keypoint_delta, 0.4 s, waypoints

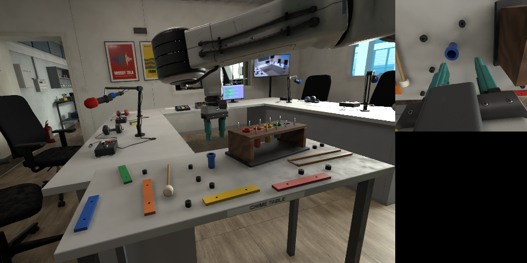R 58 208 724, 0 100 0, 90 0 43, 50. Base. Camera 340, -2 25 97, 100 6 0

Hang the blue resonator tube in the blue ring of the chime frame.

R479532490498500500498500500 B500500500
